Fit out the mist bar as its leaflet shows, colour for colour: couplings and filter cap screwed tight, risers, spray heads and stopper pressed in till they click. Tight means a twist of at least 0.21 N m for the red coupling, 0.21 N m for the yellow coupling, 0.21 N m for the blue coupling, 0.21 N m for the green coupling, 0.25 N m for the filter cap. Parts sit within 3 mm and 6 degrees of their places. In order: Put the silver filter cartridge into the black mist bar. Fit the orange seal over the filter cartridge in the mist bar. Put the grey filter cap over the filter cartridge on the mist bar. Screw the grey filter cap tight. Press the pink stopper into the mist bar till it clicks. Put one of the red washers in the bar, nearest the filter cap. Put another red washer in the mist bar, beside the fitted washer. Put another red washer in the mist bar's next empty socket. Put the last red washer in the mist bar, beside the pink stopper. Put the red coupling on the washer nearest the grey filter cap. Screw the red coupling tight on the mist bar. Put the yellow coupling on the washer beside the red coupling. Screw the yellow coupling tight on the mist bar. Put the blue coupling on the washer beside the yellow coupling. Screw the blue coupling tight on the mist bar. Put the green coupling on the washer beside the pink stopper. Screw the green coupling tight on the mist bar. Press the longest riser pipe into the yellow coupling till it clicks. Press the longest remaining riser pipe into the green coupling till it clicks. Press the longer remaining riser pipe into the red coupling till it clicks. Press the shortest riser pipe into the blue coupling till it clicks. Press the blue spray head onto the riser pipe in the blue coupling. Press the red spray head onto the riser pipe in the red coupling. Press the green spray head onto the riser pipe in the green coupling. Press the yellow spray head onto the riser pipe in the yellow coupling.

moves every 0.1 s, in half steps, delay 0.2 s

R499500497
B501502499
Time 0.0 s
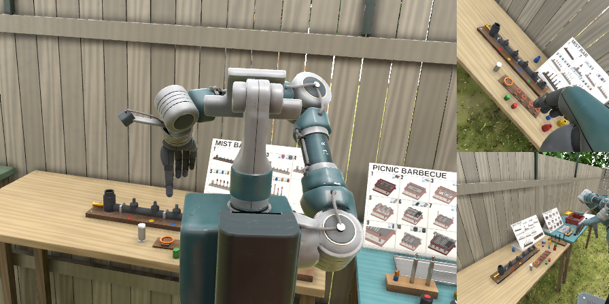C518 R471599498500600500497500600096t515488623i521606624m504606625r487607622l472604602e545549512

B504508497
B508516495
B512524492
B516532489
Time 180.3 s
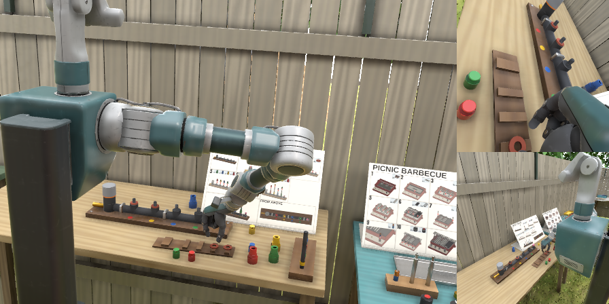C518 R496675577500600500427500568018t515524624i515571625m506543574r490540566l479539559e538578501

hold
hold
hold
R497504501
R497508501
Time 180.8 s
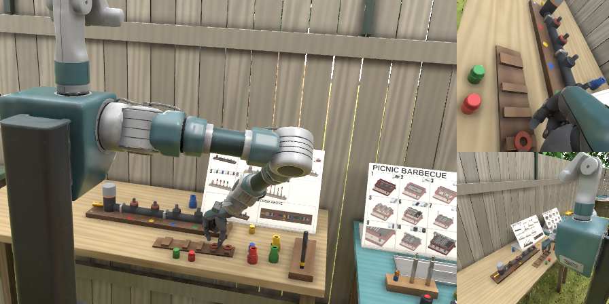C518 R497677576500600500427500568018t515524624i515571625m506543574r490540566l479539559e538578501

R497512501
R498512499500500500500
R498512499
R496510500
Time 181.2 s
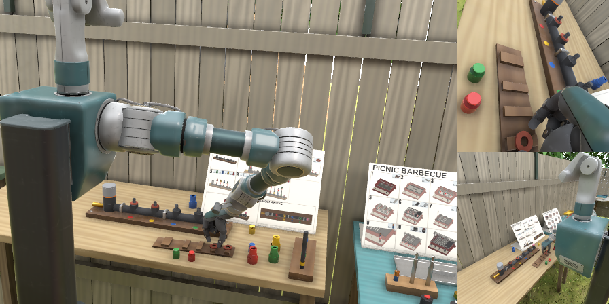C518 R497679576500600500427500568018t515524624i515571625m506543574r490540566l479539559e538579503

R496510500
R496508498
R497504496
R496502498
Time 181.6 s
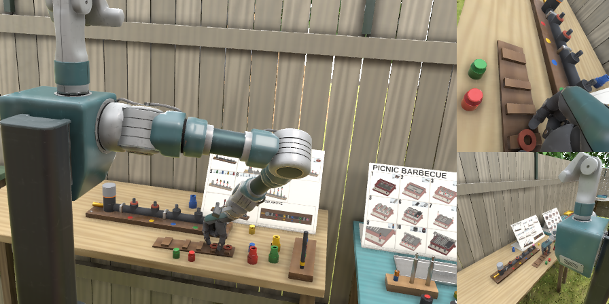C518 R497681577500600500427500568018t515524624i515571625m506543574r490540566l479539559e538580504

hold
Ri500499500
hold
Rt499500500i499499500
Rt499503500i499498500
Rt500505500i500496500
hold
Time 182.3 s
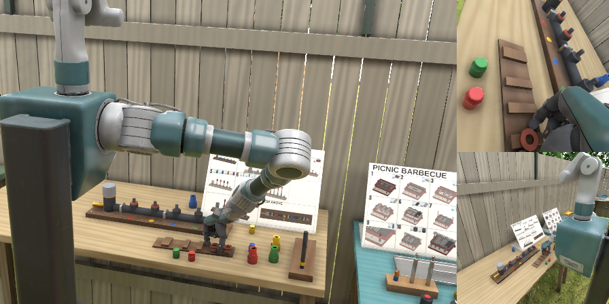C518 R497682577500600500427500568018t515524624i515570625m506543574r490540566l479539559e538581504

Rt500505500i500495500
Rt500505500i500495500
Rt500502500i500498500
Rt501506498i501494498m500501499r500500499l500500499
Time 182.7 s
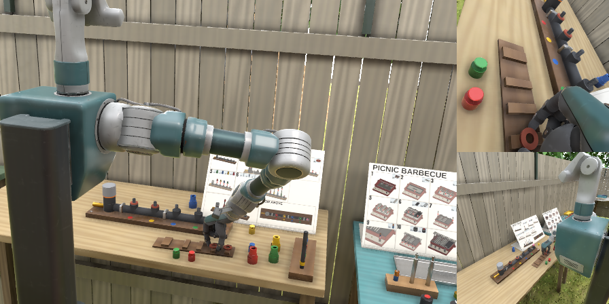C518 R497682577500600500427500568013t515527625i515568626m506543574r490540566l479539559e538581504

R499502497500498500500t501509497i502491497m500500497r500500497l501500497
R497502496500488500500i501491498
R496500498500478500500t500509498m500500497r500500497
R496500498500472500500i501492498m500500497r500500497l501500498e498504517
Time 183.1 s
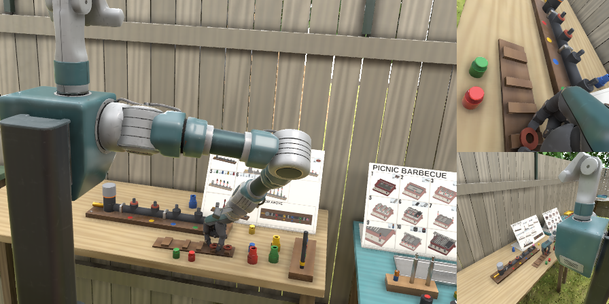C518 R497682577500600500426500567011t516529624i516567625m506543572r490540564l479539557e538581504

R496500498500472500500
R495500497500482500500m500500497r500500497l500500498
Rm500500497r500500497l500500498
R498498499
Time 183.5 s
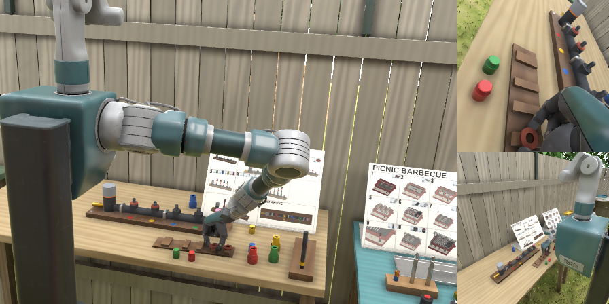C518 R497682577500600500415500552011t516529624i516566625m506543569r490540561l480539555e537581507

R498496499m500500497r500501497l500501498
R498492499
R496486498
R496482498m500501498r499501499l500501499
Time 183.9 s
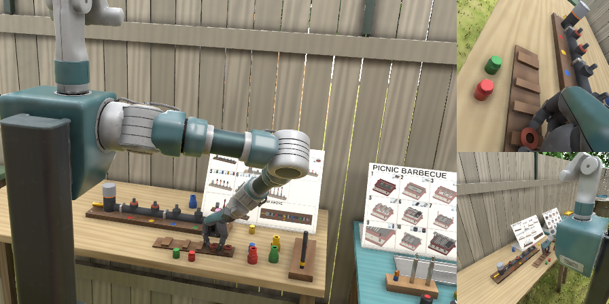C518 R497682576500600500414500552011t515529624i516567625m506543565r491540558l479540553e537581507

R496478498
R498474499
R498472499m500501499r500502499l500501499
R498472499
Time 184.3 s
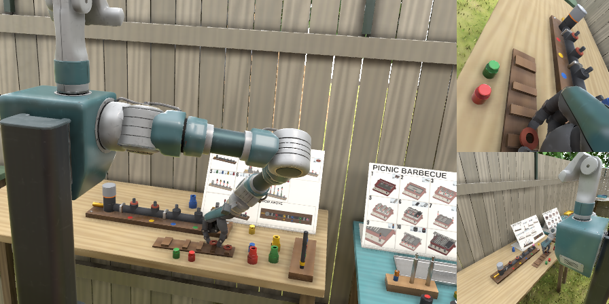C518 R497678576500600500414500552011t515529624i516567625m506544563r490541557l479541551e538580505

R496474498
R496482498
hold
R498498499
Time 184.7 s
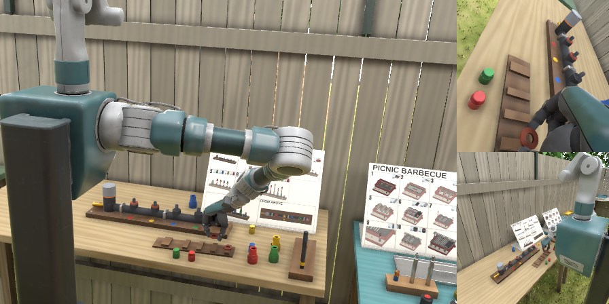C518 R497673576500600500414499552012t515529624i516567625m506545562r490543556l478542551e538578503

hold
hold
R496492498
R496482498
R496470498
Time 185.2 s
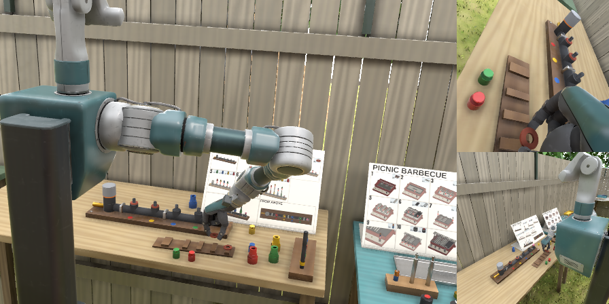C518 R497673576500600500414500552012t515529624i516567625m506545562r490543556l478542551e538578502

R495460502
R491454509
R483458516498502499500
R471470530498504499500
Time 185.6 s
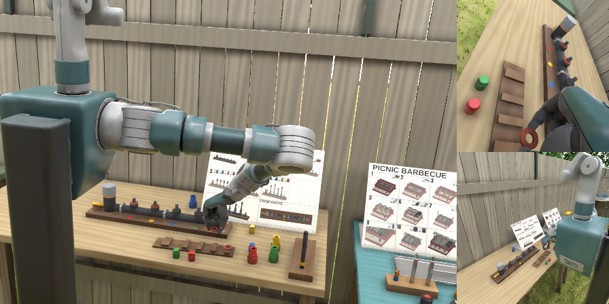C518 R497666577500600500414500552012t515529624i516567625m506545562r490543556l478542551e538576500

R460482545500506500500
R453490553500506500500
R452492554501506498500e496502561
R452494554501508498500e494500562
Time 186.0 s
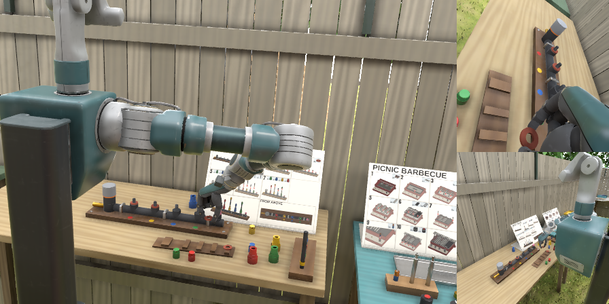C518 R491661584500600500416500554012t515529624i516567625m506545562r490543556l478542551e538576504

R452494554502508501500e492500561
R451496554500508500500e489502562
R451496554500506500500
R448494554500506500500
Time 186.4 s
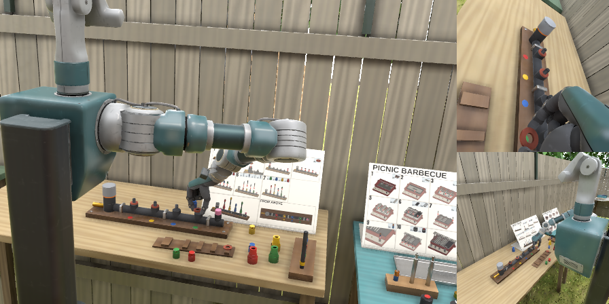C518 R481660596500600500419500559012t515529624i516567625m506545562r490543556l478542551e537576517

R448496554503508499500
R452494552503508499500
R456494547500506500500t502509498
R463498542500506500500
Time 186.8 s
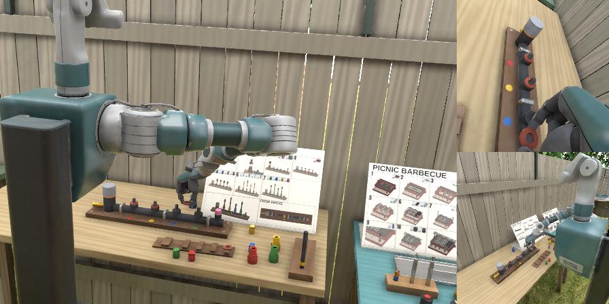C518 R471659608500600500422500563012t515529624i516567625m506545562r490543556l478542551e533577531

R468506533
R477516524
R485522517
R489524512
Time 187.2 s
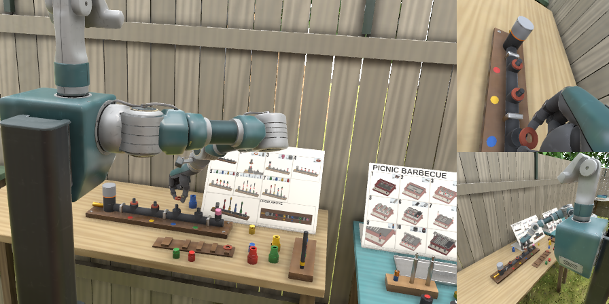C518 R464660616500600499424500565012t517529624i516567625m506545562r490543556l478542551e529578541

R491520509e490506515
R493514505
R495508502503502499500t499508498
R496506500
